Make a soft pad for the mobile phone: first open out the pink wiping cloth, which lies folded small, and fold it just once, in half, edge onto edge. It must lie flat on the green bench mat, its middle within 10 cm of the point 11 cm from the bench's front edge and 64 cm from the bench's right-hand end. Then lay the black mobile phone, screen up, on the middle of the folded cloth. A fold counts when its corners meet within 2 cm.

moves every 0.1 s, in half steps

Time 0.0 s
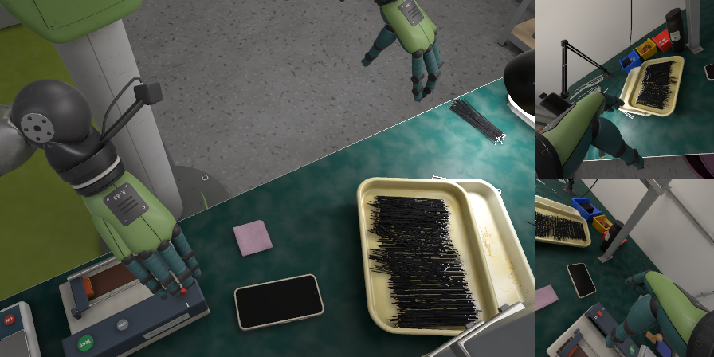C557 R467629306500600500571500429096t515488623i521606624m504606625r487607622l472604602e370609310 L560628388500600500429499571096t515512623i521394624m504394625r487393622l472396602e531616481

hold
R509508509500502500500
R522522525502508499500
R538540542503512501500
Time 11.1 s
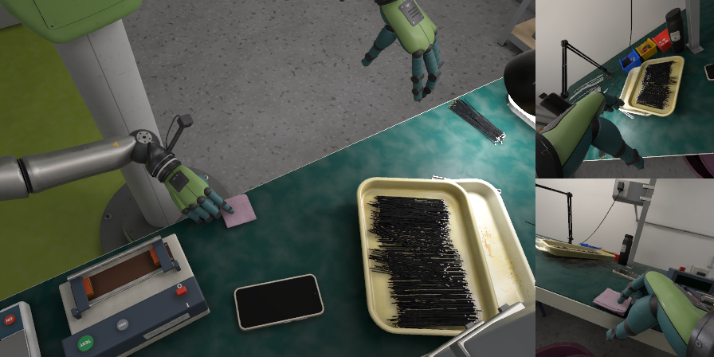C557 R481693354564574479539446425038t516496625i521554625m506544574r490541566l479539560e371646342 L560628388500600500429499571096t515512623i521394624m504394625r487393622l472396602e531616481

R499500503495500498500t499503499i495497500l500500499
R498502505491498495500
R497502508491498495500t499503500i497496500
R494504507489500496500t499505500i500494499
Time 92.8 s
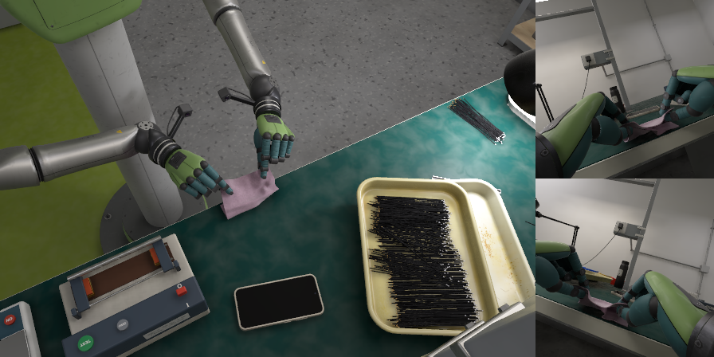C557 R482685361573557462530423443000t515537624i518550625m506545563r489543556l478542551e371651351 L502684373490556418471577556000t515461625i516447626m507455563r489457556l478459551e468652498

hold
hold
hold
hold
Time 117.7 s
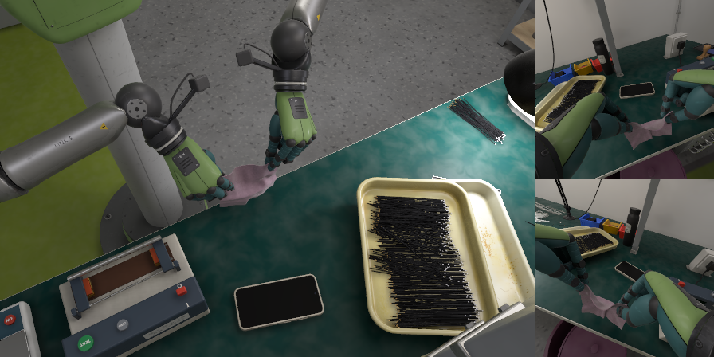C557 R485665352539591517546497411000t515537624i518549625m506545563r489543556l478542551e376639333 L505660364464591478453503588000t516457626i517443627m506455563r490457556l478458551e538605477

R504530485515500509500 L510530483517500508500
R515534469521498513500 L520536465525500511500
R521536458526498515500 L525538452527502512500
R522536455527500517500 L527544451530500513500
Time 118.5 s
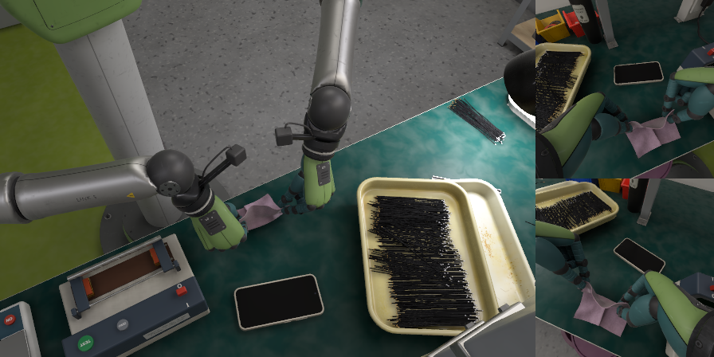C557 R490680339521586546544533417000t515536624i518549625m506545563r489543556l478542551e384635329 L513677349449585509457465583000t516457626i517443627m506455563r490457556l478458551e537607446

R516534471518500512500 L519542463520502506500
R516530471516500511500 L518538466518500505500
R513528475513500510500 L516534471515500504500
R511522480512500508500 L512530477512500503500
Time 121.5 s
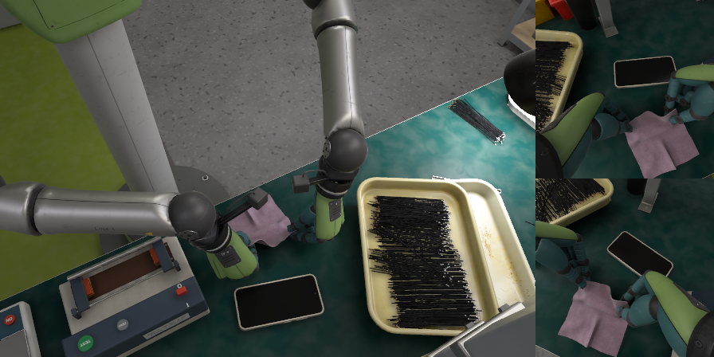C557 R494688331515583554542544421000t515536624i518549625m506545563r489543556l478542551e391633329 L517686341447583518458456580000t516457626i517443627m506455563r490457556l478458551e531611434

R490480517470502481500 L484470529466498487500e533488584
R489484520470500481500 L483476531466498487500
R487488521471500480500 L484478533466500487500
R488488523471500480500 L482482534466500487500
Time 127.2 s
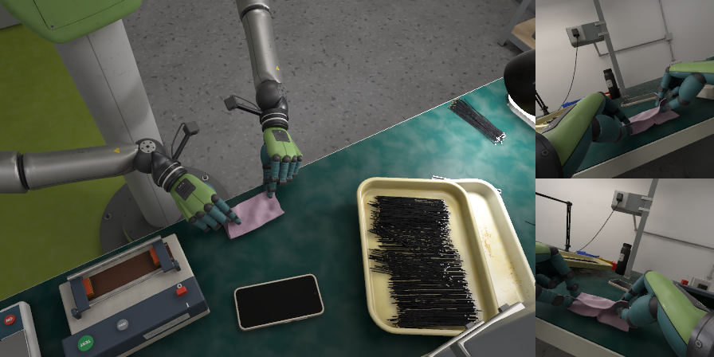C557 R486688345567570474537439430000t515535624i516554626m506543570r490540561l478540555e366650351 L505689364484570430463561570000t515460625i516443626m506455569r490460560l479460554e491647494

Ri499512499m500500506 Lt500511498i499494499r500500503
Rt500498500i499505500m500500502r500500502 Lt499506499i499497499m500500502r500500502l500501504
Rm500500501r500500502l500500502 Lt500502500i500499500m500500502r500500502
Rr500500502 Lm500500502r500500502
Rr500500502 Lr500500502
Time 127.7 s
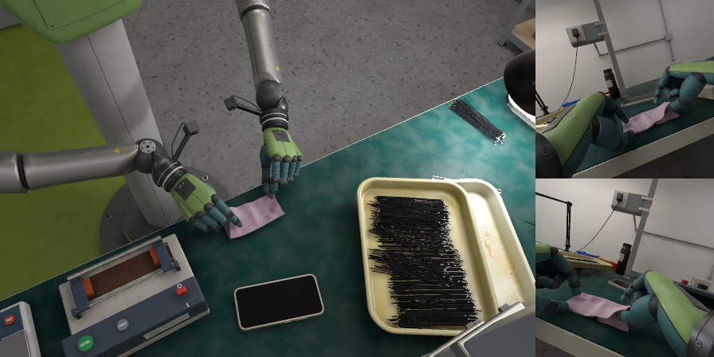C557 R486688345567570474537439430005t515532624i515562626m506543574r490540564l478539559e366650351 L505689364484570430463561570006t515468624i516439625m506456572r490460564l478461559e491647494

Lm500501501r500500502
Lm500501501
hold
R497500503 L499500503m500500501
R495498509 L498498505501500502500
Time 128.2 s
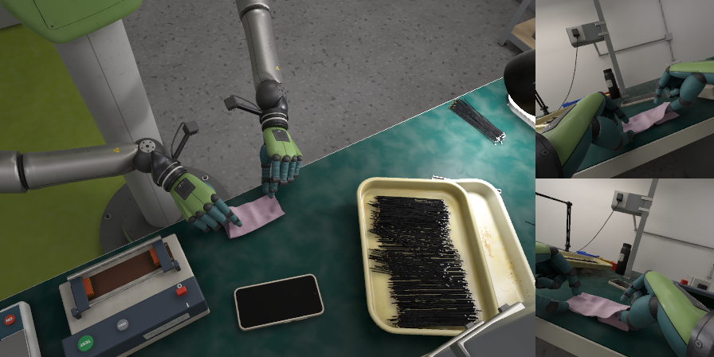C557 R486688346567570474537439430005t515532624i515562626m506543574r490540566l478539560e366650351 L505689365484570430463561570006t515468624i516439625m506456574r490460566l479461560e491647495

R493498514 L495496509
R492498517501502502500 L494496511501502502500
R488496518503502501500 L494492516503502501500
R487494521 L497488519503500503500
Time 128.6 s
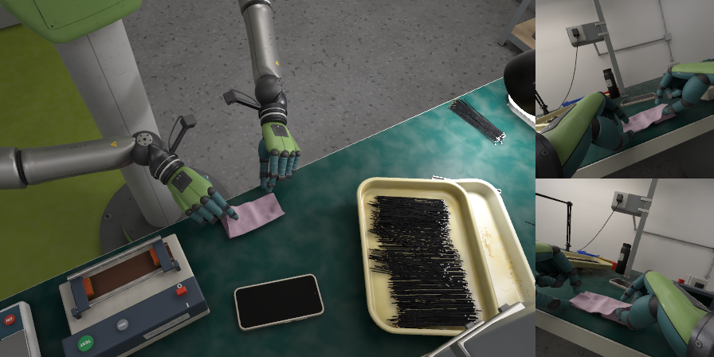C557 R484687349566570474537439430005t515532624i515562626m506543574r490540566l478539560e364651353 L504688367483571431463560571006t515468624i516439625m506456574r490460566l479461560e492645497

R486492524503500503500 L500480520506500504500
R486488524506500504500 L505472522509500505500
R489472516509502505500e491496495 L512464523509500505500
R492452506510502509500e496494486 L519460522509500505500
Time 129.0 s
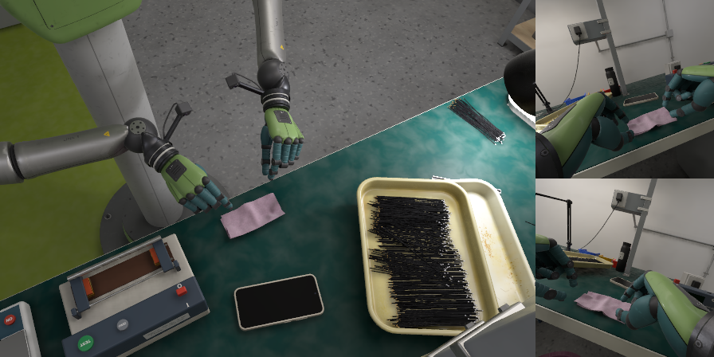C557 R481682354564574477538444426005t515532624i515562626m506543574r490540566l478539560e362651353 L505681373481574436461554574006t515468624i516439625m506456574r490460566l479461560e500638502

R498440496513504514500e505492482 L528456523509500505500
R503436488512504517500e517492479 L535452526509500505500
R516436467512506521500e537490470 L546452526509500505500
R530442443509508526500e560484463 L554454522508502503500
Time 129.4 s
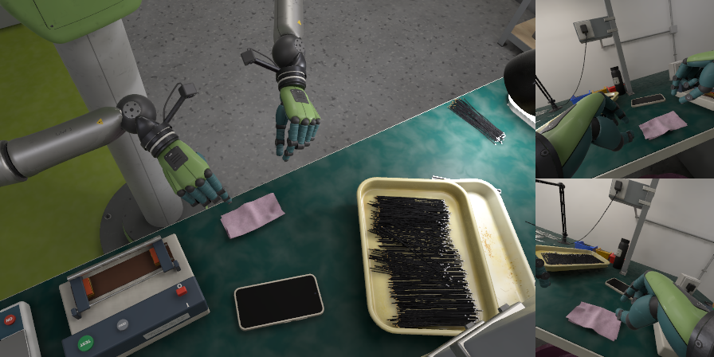C557 R483669349552584482542457420005t515532624i515562626m506543574r490540566l478539560e366649349 L514671378478577441459548578006t515468624i516439625m506456574r490460566l479461560e513624507

R539444430509508531500e575478458 L561458524506502504500
R539442426509508531500e582472457 L567462523506500504500
R532452440509506526500 L559470520506500504500
R526464454507506521500 L550476515505500502500
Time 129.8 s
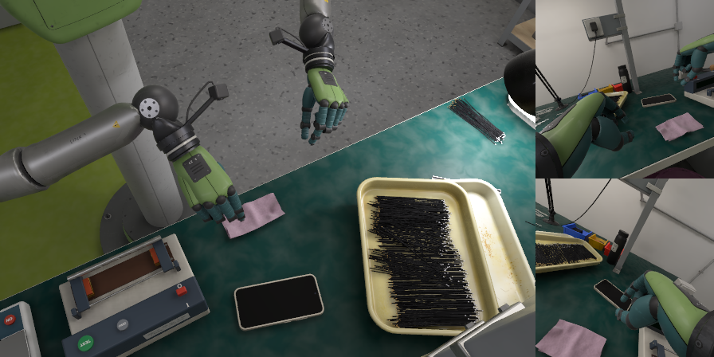C557 R490658334532594486545472415005t515532624i515562626m506543574r490540566l478539560e382644340 L527664383476580444458543580006t515468624i516439625m506456574r490460566l479461560e524608508

R515478474503504512500 L528486509
L510494502
L500498500
hold
hold
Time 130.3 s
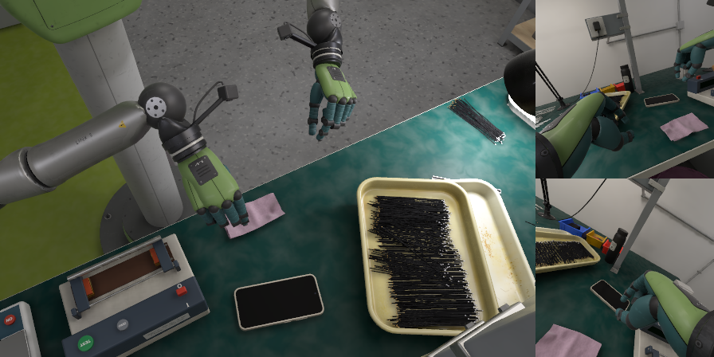C557 R491657332529595486545474414005t515532624i515562626m506543574r490540566l478539560e386642339 L529662384476580445458542580006t515468624i516439625m506456574r490460566l479461560e527603508

Rt500497501i500504501m500500503
Rt500485502i499518502m499500515
Rt500470502i505532501m498517538
Rt500463498i505533498m499548545
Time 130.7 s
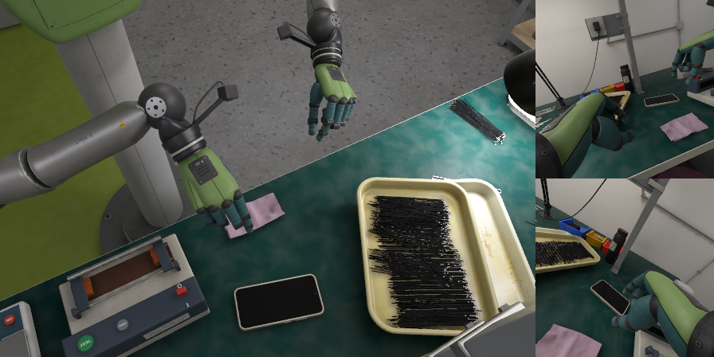C557 R491657332529595486545474414044t515510627i517587628m505551605r490540566l478539560e386642339 L529662384476580445458543580006t515468624i516439625m506456574r490460566l479461560e526604508

Rt500471496i504524496m499559531
Ri505513497m502540510
Rm502521500
hold
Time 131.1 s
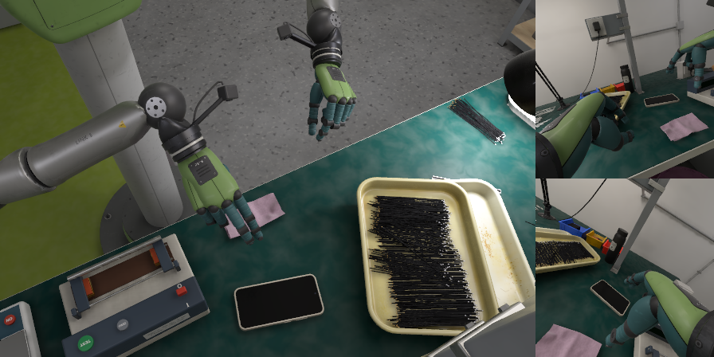C557 R491657332529595486545474414096t515488623i523606624m506604625r490540566l478539560e386642339 L529662384476580445458543580006t515468624i516439625m506456574r490460566l479461560e526604508

Rm500504500
R503502497501500502500t500501500i500498500m500499500
R511512484502504505500t500502501i500498501
R519524470506510508500
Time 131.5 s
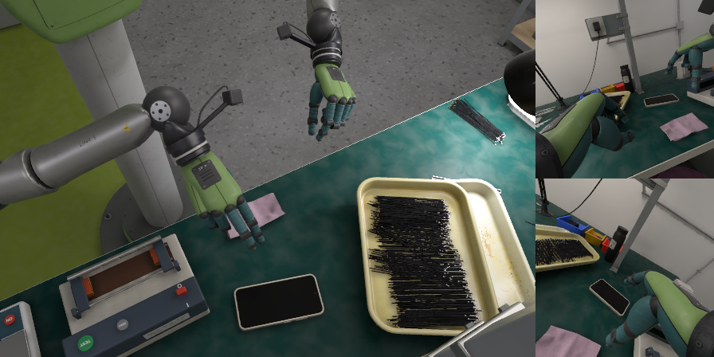C557 R492659330526596487543476413096t515489623i523604625m506605625r490540566l478539560e387642339 L529662384476580445458543580006t515468624i516439625m506456574r490460566l479461560e526604508

R533536455507514512500
R540544443509518516500e555484500
R544548437510520517500
R543550435510520517500
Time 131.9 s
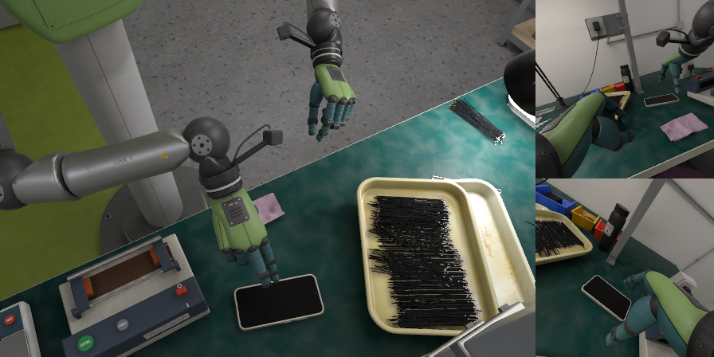C557 R500669318513599491533487407096t515490624i523604625m506605625r490540566l478539560e399639339 L529662384476580445458542580006t515468624i516439625m506456574r490460566l479461560e526604508

R544550437510518517500
R542548438509518516500
R536540447507516512500
R525530463504512509500
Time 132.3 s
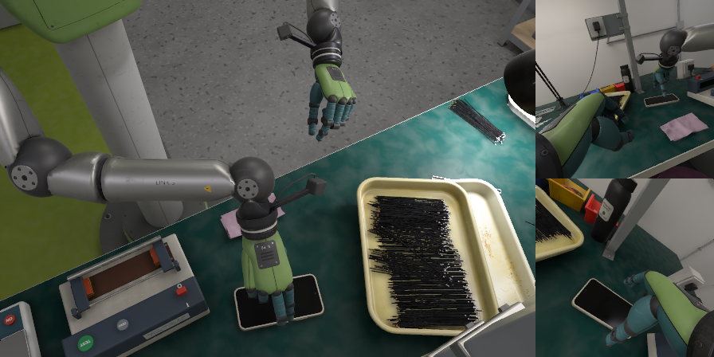C557 R508678306502600497522497403096t515490624i523604625m506605625r490540566l478539560e414633342 L529662384476580445458542580006t515468624i516439625m506456574r490460566l479461560e526604508

R513516479502506505500
R504504494501502502500
hold
hold
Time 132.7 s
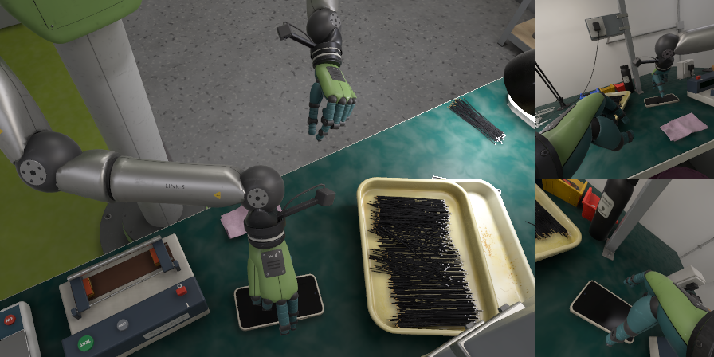C557 R509679304500600498520498402096t515490624i523604625m506605625r490540566l478539560e419631342 L529662384476580445458543580006t515468624i516439625m506456574r490460566l479461560e526604508

R498524501
R497548499499502498500
R498550501
R500536500
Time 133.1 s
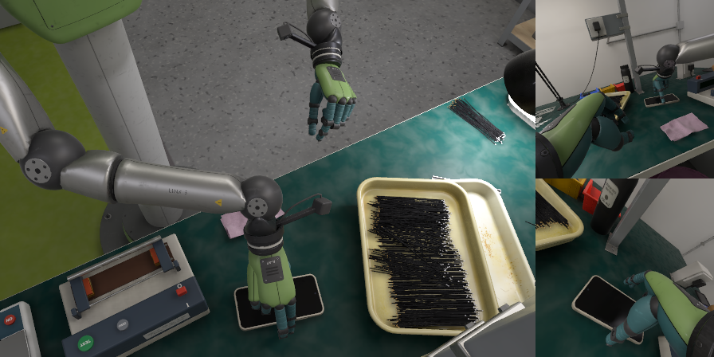C557 R509688304501600498519498402096t515490624i523604625m506605625r490540566l478539560e419632345 L529662384476580445458542580006t515468624i516439625m506456574r490460566l479461560e526604508

R500520500
hold
R500500500
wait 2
R500504500
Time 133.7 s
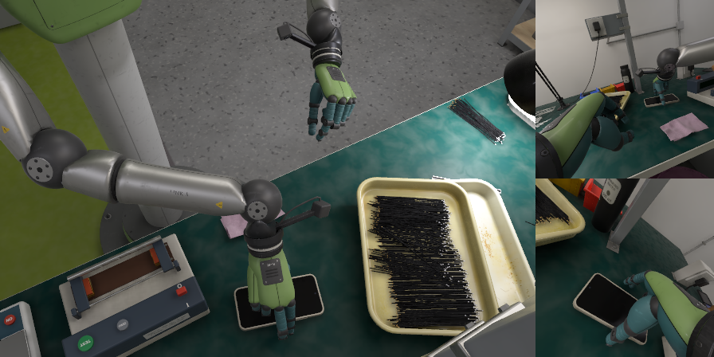C557 R508690304501600498519498402096t515490624i523604625m506605625r490540566l478539560e419632345 L529662384476580445458543580006t515468624i516439625m506456574r490460566l479461560e526604508

R500508500
R498512501e500498496
R498512501
R499512498
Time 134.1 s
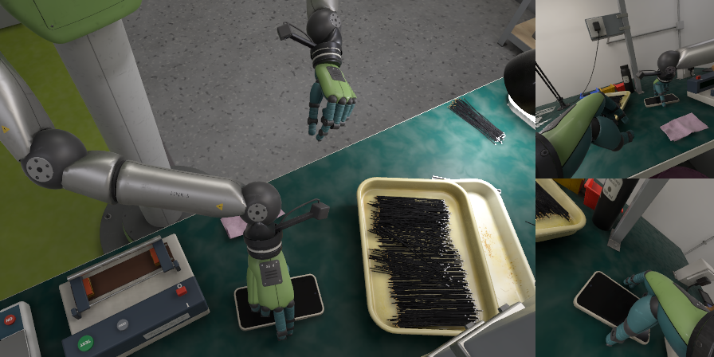C557 R508692304501600498519498402096t515490624i523604625m506605625r490540566l478539560e419632345 L529662384476580445458543580006t515468624i516439625m506456574r490460566l479461560e526604508

R500512500500498500500
R500500500500500500500t501500500
hold
hold
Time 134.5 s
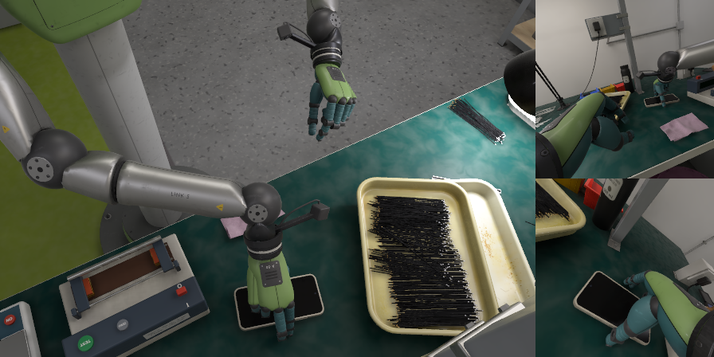C557 R508692304501600498519498402096t515489623i523604625m506605625r490540566l478539560e419632345 L529662384476580445458543580006t515468624i516439625m506456574r490460566l479461560e526604508

hold
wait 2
Rt501506501i500498500m500496500
Rt500511501i500492500m500491500
R500502500t500515501i500490500m500487500
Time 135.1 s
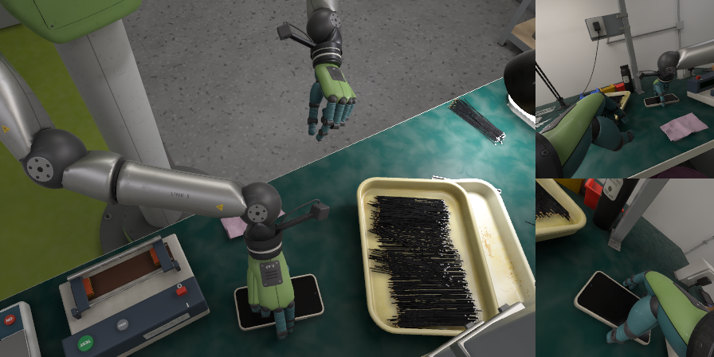C557 R508692304501600498520498402088t515494624i523597626m506598625r490540566l478539560e419632345 L529662384476580445458543580006t515468624i516439625m506456574r490460566l479461560e526604508

Rt500514500i500492499m500487500
R499504498t500514500i500491499m500488500
Rt500504500i500501500m500500501
Rt500508501i500498501m500497500l501500499
R499504498t501516501i500494501m500494500r500500497l501500497
R499502498t501522500i500491500m500491499
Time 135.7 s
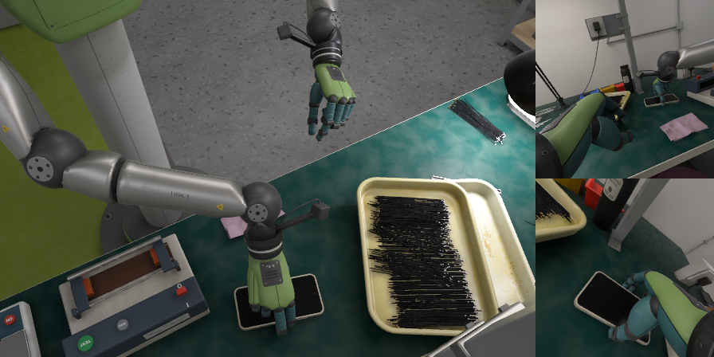C557 R509692304501600498520498402076t515500624i523591626m506591625r490540565l479539559e419632345 L529662384476580445458543580006t515468624i516439625m506456574r490460566l479461560e526604508

Rr500500497l501500497
Rr500500497l501501497
hold
R499504498r500500497l500500498
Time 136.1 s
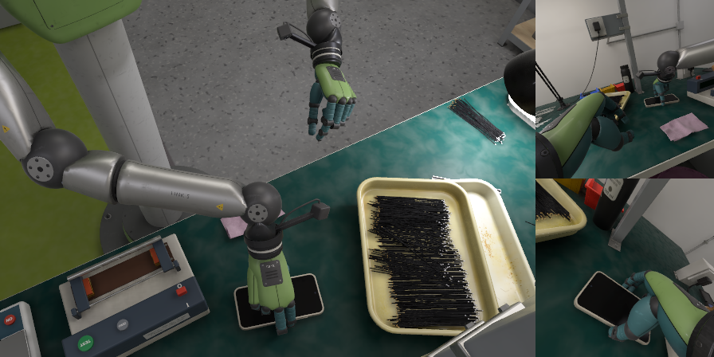C557 R508692304501600498520498402075t515500624i524590625m506590625r490540561l479540555e419632345 L529662384476580445458543580006t515468624i516439625m506456574r490460566l479461560e526604508

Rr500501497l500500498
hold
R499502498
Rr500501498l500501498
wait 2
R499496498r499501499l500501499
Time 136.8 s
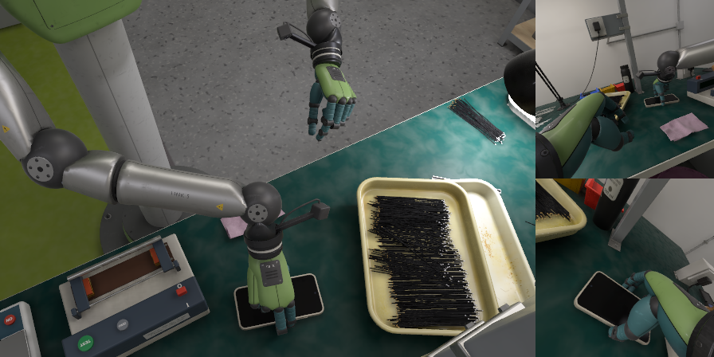C557 R508692304501600498520498402075t515500624i524590625m506590625r490542557l478541551e419632345 L529662384476580445458543580006t515468624i516439625m506456574r490460566l479461560e526604508

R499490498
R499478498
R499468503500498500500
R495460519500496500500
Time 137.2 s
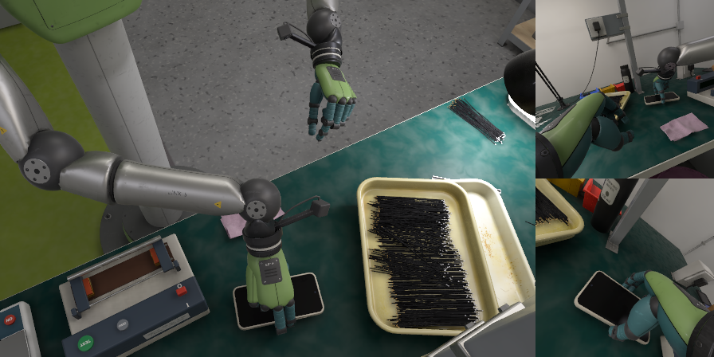C557 R508689304501600498520498402075t515501624i524591625m506591625r490542556l478542551e418632344 L529662384476580445458543580006t515468624i516439625m506456574r490460566l479461560e526604508

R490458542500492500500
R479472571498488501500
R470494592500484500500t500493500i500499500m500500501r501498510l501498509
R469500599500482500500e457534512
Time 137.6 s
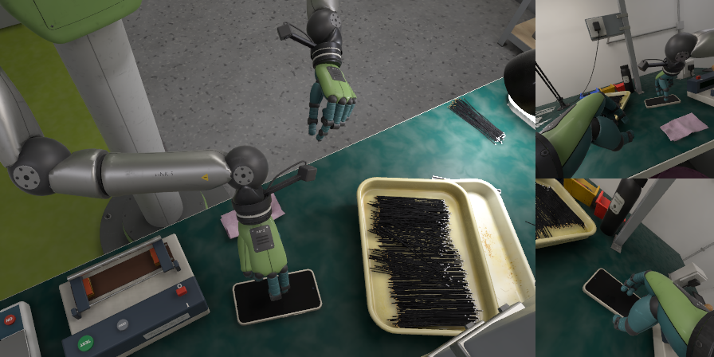C557 R504682318501600497528497404050t516518624i523584626m506583625r490541558l478541553e410638345 L529662384476580445458543580006t515468624i516439625m506456574r490460566l479461560e526604508

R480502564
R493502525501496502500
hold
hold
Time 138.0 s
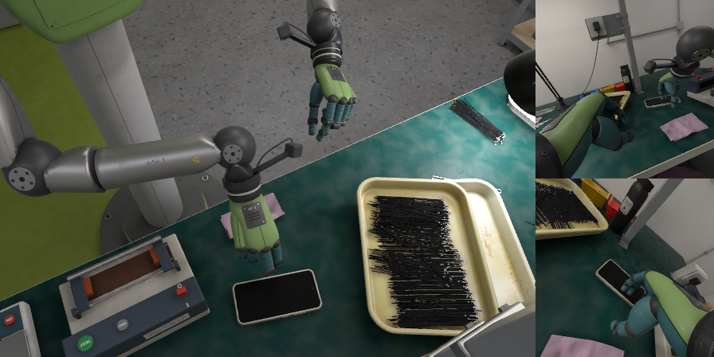C557 R502682326501600497533497406060t515509624i523584626m506584625r491540566l479540560e407640346 L529662384476580445458543580006t515468624i516439625m506456574r490460566l479461560e526604508

R503500492500502500500t500496500i500504500m500504500
R505500482t500491500i500510500m500509500
R508502474500504500500t500486500i500514500m500514500
R510502467500506500500t500484499i500512500m500516500
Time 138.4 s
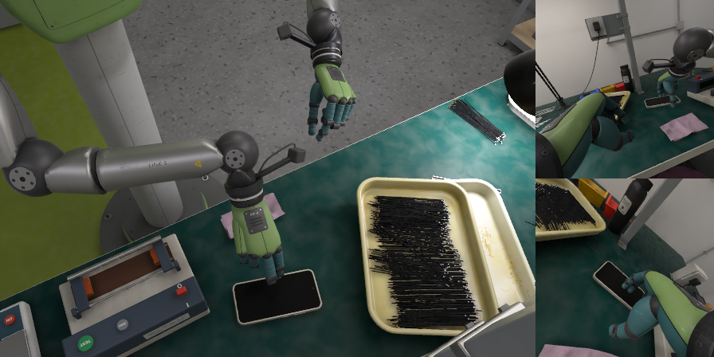C557 R503682323501600497531497405079t515500625i524594626m506594626r491540566l479540560e409639345 L529662384476580445458543580006t515468624i516439625m506456574r490460566l479461560e526604508

R511502467502506499500
R511502465502506499500i500505499
R511502465500506500500t500499500
R511502465500506500500
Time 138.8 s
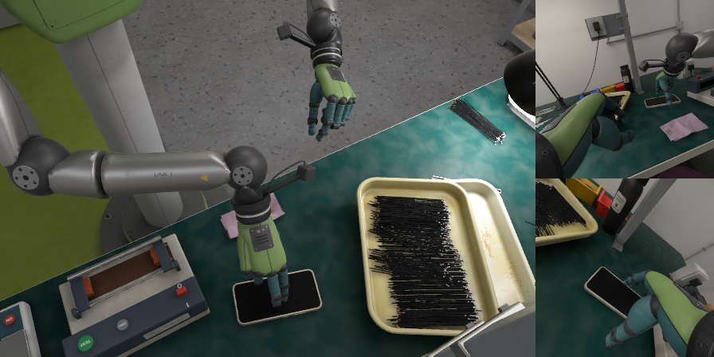C557 R505682316501600498527498404096t515489623i524602625m506604626r491540566l479540560e412637344 L529662384476580445458543580006t515468624i516439625m506456574r490460566l479461560e526604508

R511500465500506500500
R511500467500506500500
R509502472500506500500
R506500480
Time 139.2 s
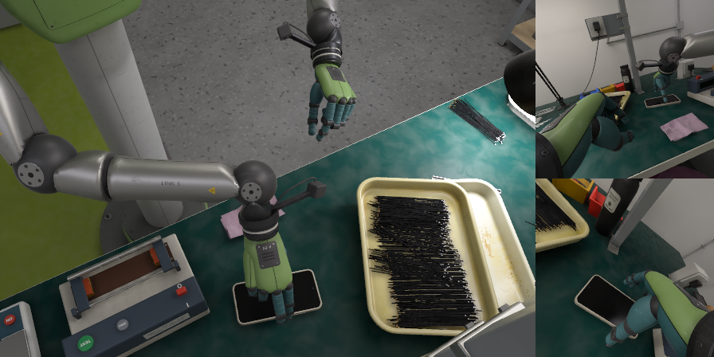C557 R507683309500600498523498403096t515489624i524604625m506604625r491540566l479540560e416634344 L529662384476580445458543580006t515468624i516439625m506456574r490460566l479461560e526604508

R503500488
hold
hold
hold
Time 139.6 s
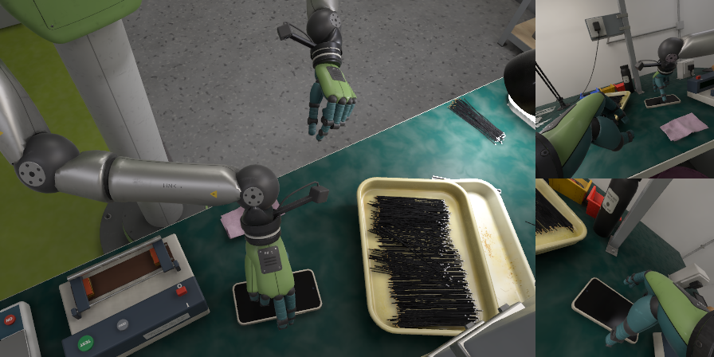C557 R508683307501600498522498403096t515489624i524604625m506604625r491540566l479540560e417633344 L529662384476580445458543580006t515468624i516439625m506456574r490460566l479461560e526604508

R497514499500502500500
R499528498
R500534500500502500500
R500530500
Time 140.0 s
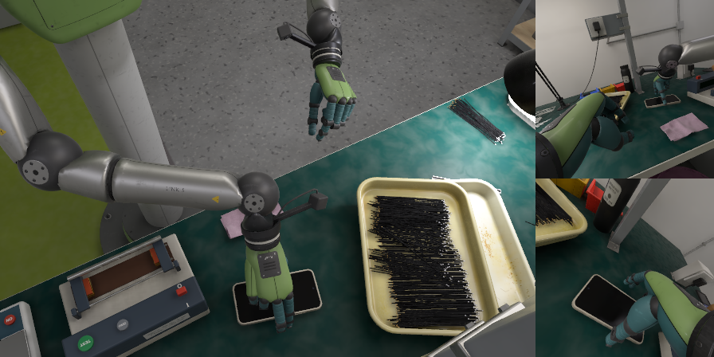C557 R507688307500600498521498402096t515489624i524604625m506604625r491540566l479540560e417634345 L529662384476580445458543580006t515468624i516439625m506456574r490460566l479461560e526604508

R500518500
R500506500
hold
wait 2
R500504500503502501500
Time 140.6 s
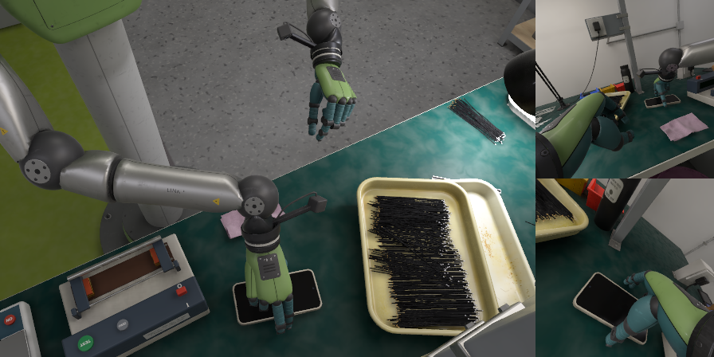C557 R507690306501600498521498402096t515489624i524604625m506604625r491540566l479540560e417634346 L529662384476580445458543580006t515468624i516439625m506456574r490460566l479461560e526604508

R500510500
R501510502
R501510502
R500512500
